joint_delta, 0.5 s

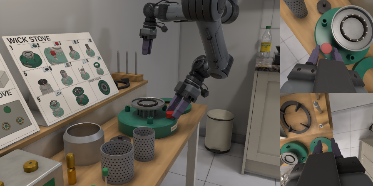R joints 2 -2 9 96 -2 -90 -10, 469 -291 259, 14 1 -99, 7 -100 0, 32. L joints 3 -7 -98 46 65 -73 85, 186 17 74, 38 43 -82, 75 -67 0, 45. Torso joints 745. Base. Camera -135 834 400, 48 -83 -27, -87 -50 0

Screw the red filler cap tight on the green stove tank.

L503492506490489483524486 B500500500
